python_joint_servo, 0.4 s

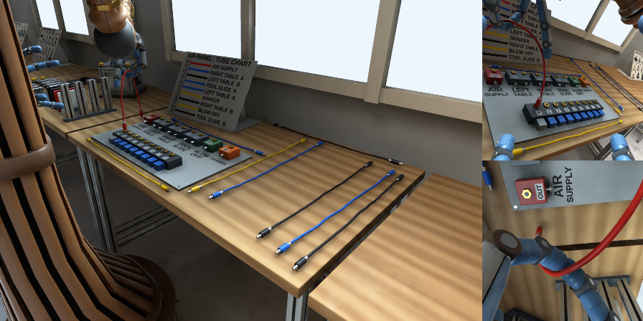R joints -49 22 -10 87 7 -105 -71, 416 285 209, -1 7 -100, -65 75 6, 0, tips 0 -7 163, 131 0 169, 0 7 163, -132 0 169. L joints 13 -56 33 98 126 -90 33, 123 298 244, 84 -55 2, -19 -26 95, 195, tips 0 110 179, 110 0 179, 0 -109 179, -109 0 179. Torso joints 622. Camera -220 -1006 505, 63 64 -44, 72 -70 0
right.servo_j([-0.848, 0.380, -0.175, 1.521, 0.118, -1.838, -1.236])
right.gripper.move(0.000)
right.move_thumb(0.000, -0.007, 0.163)
right.move_index(0.131, 0.000, 0.169)
right.move_middle(0.000, 0.007, 0.163)
right.move_ring(-0.132, 0.000, 0.169)
left.servo_j([0.229, -0.974, 0.574, 1.709, 2.196, -1.566, 0.584])
left.gripper.move(0.195)
left.move_thumb(0.000, 0.110, 0.179)
left.move_index(0.110, 0.000, 0.179)
left.move_middle(0.000, -0.109, 0.179)
left.move_ring(-0.109, 0.000, 0.179)
torso.move(0.622)

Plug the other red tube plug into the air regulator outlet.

right.servo_j([-0.858, 0.371, -0.186, 1.506, 0.107, -1.818, -1.225])
right.move_thumb(0.000, -0.005, 0.162)
right.move_middle(0.000, 0.003, 0.160)
left.move_middle(0.000, -0.110, 0.179)
left.move_ring(-0.110, 0.000, 0.179)
